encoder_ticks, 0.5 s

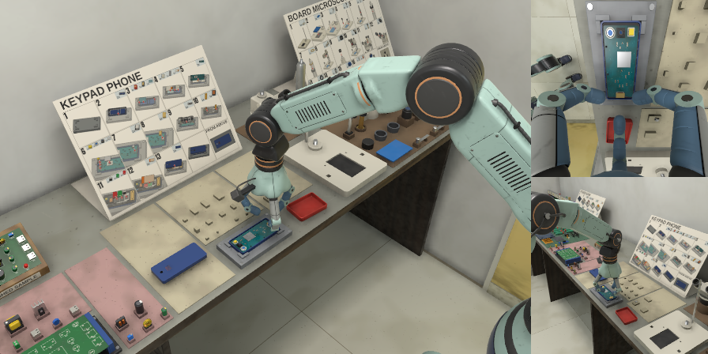R joints 0 32 81 0 56 49, 555 -3 49, 0 0 -100, 65 -76 0, 40, tips 0 -29 132, 24 14 132, -24 14 132. Torso joints 154. Camera 159 778 866, 36 -69 -63, -89 -46 0
2051,2413,2967,2049,2683,2609,40,0,-29,132,24,14,132,-24,14,132,154

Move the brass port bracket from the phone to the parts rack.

2053,2416,2968,2049,2679,2506,35,0,-26,132,22,13,132,-21,13,132,154
